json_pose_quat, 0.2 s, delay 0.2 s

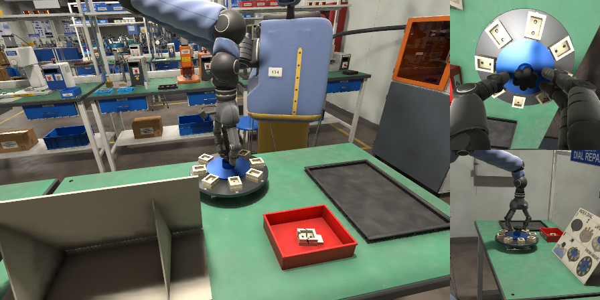R 708 -155 121, -1 0 -100, -84 -54 0, 62, tips 0 -43 176, 15 42 178, -15 41 178. Camera 1352 16 473, -86 -24 -46, -25 97 -4
{"arm": {"position": [0.708, -0.155, 0.121], "rotation": [0.001, 0.877, -0.480, -0.003], "gripper": 0.062, "thumb": [0.000, -0.043, 0.176], "index": [0.015, 0.042, 0.178], "middle": [-0.015, 0.041, 0.178]}}

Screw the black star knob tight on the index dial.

{"arm": {"position": [0.708, -0.156, 0.121], "rotation": [-0.002, 0.994, -0.107, -0.002], "thumb": [0.000, -0.044, 0.176], "index": [0.015, 0.043, 0.178], "middle": [-0.015, 0.042, 0.178]}}
